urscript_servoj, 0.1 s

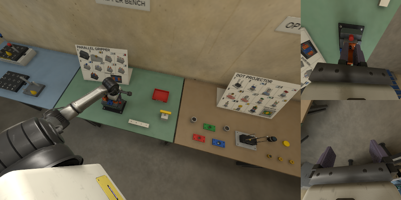R joints -32 103 7 120 88 -63 35, 368 -456 409, 0 0 -100, 0 -100 0, 94. L joints -15 38 6 100 -141 86 118, 318 482 163, 0 0 -100, -90 -44 -1, 16. Torso joints 673. Base. Head 45 64. Camera 204 44 941, 31 31 -90, 71 -71 0
servoj([-0.5540, 1.8045, 0.1307, 2.0983, 1.5283, -1.0963, 0.6176]) # right
rq_move(0) # right
servoj([-0.2670, 0.6707, 0.1089, 1.7436, -2.4676, 1.5016, 2.0539]) # left
rq_move(212) # left
set_torso([0.673])
set_base([0.000, 0.000, 0.0000])
set_head([0.7840, 1.1187])

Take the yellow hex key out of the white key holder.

servoj([-0.5531, 1.8043, 0.1303, 2.0972, 1.5282, -1.0970, 0.6166]) # right
servoj([-0.2254, 0.7157, 0.0156, 1.8018, -2.4437, 1.5260, 1.9028]) # left
rq_move(147) # left
